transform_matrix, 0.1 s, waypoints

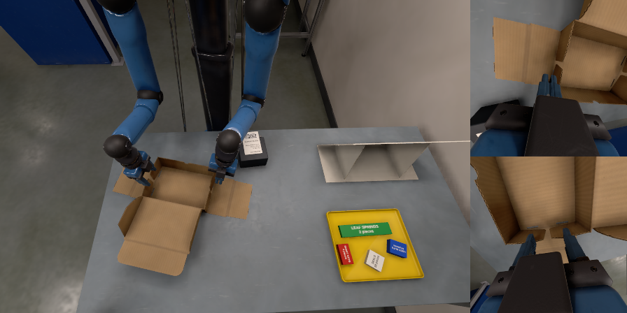R 442 -135 89, 1 10 -99, 100 2 1, 57. L 407 145 105, 22 -13 -97, 0 -99 14, 4. Base. Camera 698 253 894, -45 -8 -89, -19 98 2
right matrix: -0.017 1.000 0.010 0.442 0.995 0.016 0.103 -0.135 0.103 0.012 -0.995 0.089; gripper: 0.057
left matrix: 0.975 -0.004 0.224 0.407 0.027 -0.991 -0.135 0.145 0.222 0.137 -0.965 0.105; gripper: 0.004
base: 0.000 0.000 0.000

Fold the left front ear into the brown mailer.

right matrix: -0.010 1.000 0.002 0.442 0.994 0.010 0.108 -0.136 0.108 0.003 -0.994 0.079; gripper: 0.059
left matrix: 0.997 -0.055 0.052 0.426 -0.052 -0.997 -0.057 0.251 0.055 0.054 -0.997 0.075; gripper: 0.007
base: 0.000 0.000 0.001
